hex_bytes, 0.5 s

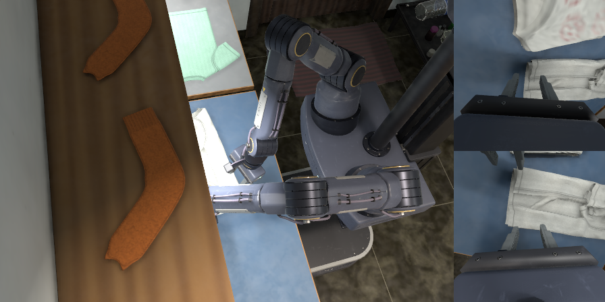R 123 1345 566, -23 97 -5, -59 -10 80, 44. L 24 1375 457, 5 98 17, -35 -14 93, 44. Base. Camera 1450, 6 90 44, 100 -7 0

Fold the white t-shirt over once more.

82F4FE9446CA861A9598980A7FA80F7FB80D7B198C800800800
